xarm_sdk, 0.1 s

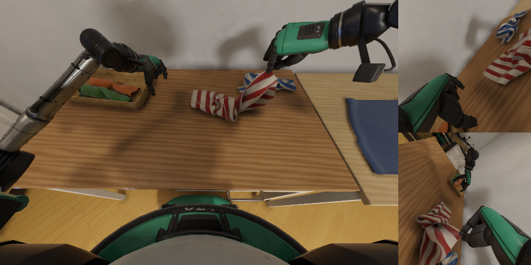R 479 -202 1051, 43 3 -90, 27 95 16, 0, tips 8 42 124, 18 45 123, 6 44 64, -10 43 56, -22 42 51. L 544 150 947, 11 -3 -99, -91 41 -12, 51, tips 15 -1 125, 15 -91 125, 6 -44 74, -10 -40 66, -21 -39 60. Base. Head 0 52. Camera 125 0 1283, 52 0 -86, 0 -100 0
right.set_servo_cartesian([478.5, -201.7, 1050.9, 170.1, 23.7, 160.4])
right.set_gripper_position(0)
right.move_thumb(7.8, 42.2, 123.7)
right.move_index(17.7, 44.8, 123.5)
right.move_middle(6.3, 44.4, 63.7)
right.move_ring(-10.2, 42.6, 56.2)
right.move_little(-21.7, 41.7, 51.3)
left.set_servo_cartesian([543.8, 150.4, 946.6, -173.2, 0.9, -114.2])
left.set_gripper_position(450)
left.move_thumb(14.9, -1.5, 124.8)
left.move_index(14.6, -90.8, 125.4)
left.move_middle(6.0, -43.6, 74.2)
left.move_ring(-9.8, -39.9, 66.2)
left.move_little(-21.3, -38.9, 59.9)
base.move(0.0, 0.0, 0.0)
head.move(-0.1, 51.9)

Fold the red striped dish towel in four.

right.set_servo_cartesian([478.6, -201.7, 1051.0, 170.1, 23.7, 160.4])
right.move_thumb(15.5, 51.1, 121.6)
right.move_index(18.3, 39.1, 121.6)
right.move_middle(6.3, 44.4, 63.8)
right.move_ring(-10.6, 43.0, 56.4)
right.move_little(-21.2, 41.7, 51.6)
left.set_servo_cartesian([549.0, 114.2, 944.3, -173.0, 1.6, -122.7])
left.set_gripper_position(334)
left.move_thumb(14.9, -11.5, 124.8)
left.move_index(14.6, -78.8, 125.4)
left.move_middle(6.0, -43.6, 74.1)
left.move_ring(-10.0, -40.2, 66.9)
left.move_little(-20.8, -38.9, 60.6)
base.move(0.0, -0.1, 0.0)
head.move(0.0, 51.9)
